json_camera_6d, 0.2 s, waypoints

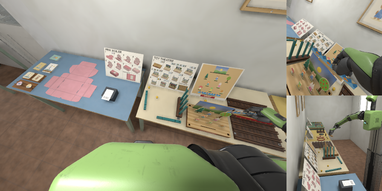R 646 122 588, -15 21 97, -19 -96 18, 0, tips 19 59 117, 21 71 127, 3 65 128, -9 33 67. Base. Camera 1657, 0 -51 -86
{"arm": {"position": [0.646, 0.122, 0.588], "rotation": [-0.970, 0.158, -0.182, -0.192, -0.964, 0.184], "gripper": 0.000, "thumb": [0.019, 0.059, 0.117], "index": [0.021, 0.071, 0.127], "middle": [0.003, 0.065, 0.128], "ring": [-0.009, 0.033, 0.067]}, "base": [0.000, 0.000, 0.000]}

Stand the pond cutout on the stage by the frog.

{"arm": {"position": [0.642, 0.130, 0.596], "rotation": [-0.972, 0.154, -0.175, -0.184, -0.969, 0.168], "gripper": 0.000, "thumb": [0.018, 0.071, 0.110], "index": [0.021, 0.061, 0.125], "middle": [0.004, 0.055, 0.124], "ring": [-0.009, 0.033, 0.067]}, "base": [0.000, 0.000, 0.000]}
